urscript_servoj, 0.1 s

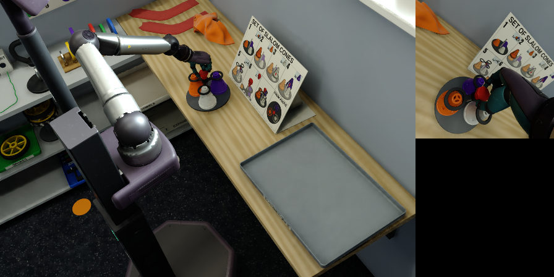R joints -82 67 -58 96 50 23 25, 517 305 142, 0 0 -100, 98 -21 0, 22, tips 16 21 125, 14 72 125, 6 45 69, -10 41 63, -22 41 56. Torso joints 783. Base. Camera -191 -992 1434, 29 58 -76, 79 -60 -16
servoj([-1.4354, 1.1750, -1.0202, 1.6838, 0.8676, 0.4009, 0.4388])
rq_move(196)
set_thumb([0.016, 0.021, 0.125])
set_index([0.014, 0.072, 0.125])
set_middle([0.006, 0.045, 0.069])
set_ring([-0.010, 0.041, 0.063])
set_little([-0.022, 0.041, 0.056])
set_torso([0.783])
set_base([0.000, 0.000, 0.0000])

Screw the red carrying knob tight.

servoj([-1.4352, 1.1756, -1.0207, 1.6830, 0.8673, 0.4032, 0.4396])
rq_move(186)
set_thumb([0.011, 0.018, 0.125])
set_index([0.019, 0.075, 0.125])
set_middle([0.006, 0.045, 0.068])
